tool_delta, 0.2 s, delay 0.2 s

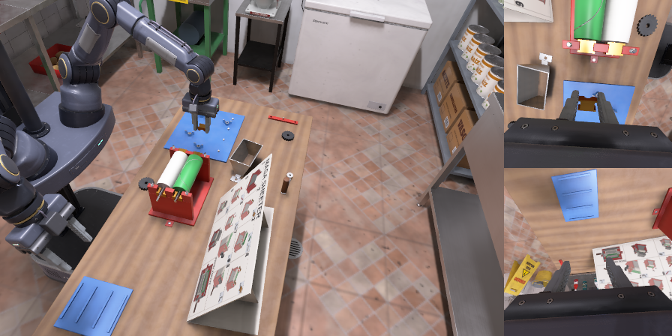R -319 657 339, 40 91 -12, 27 0 96, 61. L -112 755 870, 0 100 0, -97 0 23, 31. Base. Camera 933, 6 73 68, 100 -8 0

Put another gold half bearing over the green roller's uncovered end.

R500500500 L563498499501500500494
